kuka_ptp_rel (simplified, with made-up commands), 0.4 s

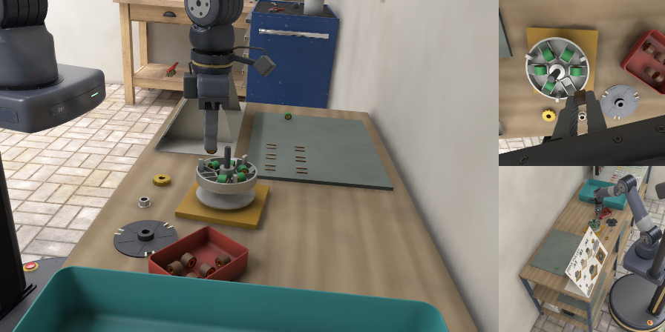R joints 16 48 76 0 55 -40, 553 -136 148, 0 0 -100, 41 -91 0, 14. Torso joints 587. Base. Camera 796 -797 445, -22 87 -44, 96 28 7

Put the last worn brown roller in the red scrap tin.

PTP_REL {A1 6.66, A2 8.97, A3 -12.06, A4 0.07, A5 2.86, A6 23.84}
GRIP(0.0)
